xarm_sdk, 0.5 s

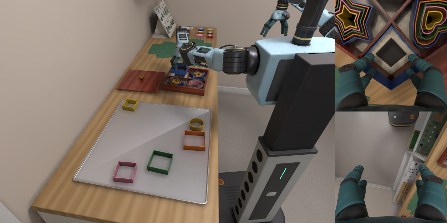R 540 -180 1161, 0 0 -100, 0 100 0, 112, tips 19 -66 131, 19 66 131, -19 66 131, -19 -66 131. L 612 374 931, 0 0 -100, -42 91 0, 70, tips 18 43 131, 19 -43 131, -19 -43 131, -19 43 131. Base. Camera -682 568 1589, 78 -6 -63, -9 -100 0
right.set_servo_cartesian([540.3, -179.7, 1160.8, -179.9, -0.1, 180.0])
right.set_gripper_position(850)
right.move_thumb(18.6, -65.9, 131.2)
right.move_index(18.6, 65.7, 131.2)
right.move_middle(-18.6, 65.7, 131.2)
right.move_ring(-18.6, -65.7, 131.2)
left.set_servo_cartesian([611.8, 374.3, 931.3, 179.9, 0.2, -155.3])
left.set_gripper_position(532)
left.move_thumb(18.3, 43.4, 131.2)
left.move_index(18.6, -42.8, 131.3)
left.move_middle(-18.6, -42.7, 131.2)
left.move_ring(-18.6, 42.7, 131.0)
base.move(0.0, 0.0, 0.0)

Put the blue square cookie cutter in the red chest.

right.set_servo_cartesian([540.5, -179.8, 1160.7, -179.9, 0.0, 180.0])
left.set_servo_cartesian([611.6, 374.0, 923.5, 179.9, 0.1, -155.8])
left.set_gripper_position(850)
left.move_thumb(22.4, 68.8, 125.2)
left.move_index(18.6, -82.8, 118.3)
left.move_middle(-18.6, -85.8, 116.2)
left.move_ring(-18.6, 82.7, 119.0)
